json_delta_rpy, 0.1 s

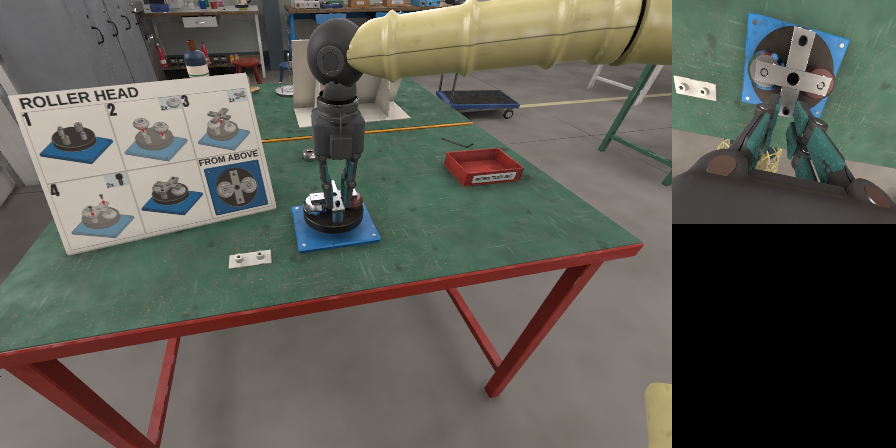R 618 -83 937, 0 0 -100, -1 -100 0, 19. Camera 135 -12 1264, 76 -11 -64, -14 -99 0

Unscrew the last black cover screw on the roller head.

{"arm": {"position": {"x": 4.7, "y": 2.9, "z": 0.6}, "rotation": {"roll": -0.1, "pitch": 0.1, "yaw": -12.4}}}
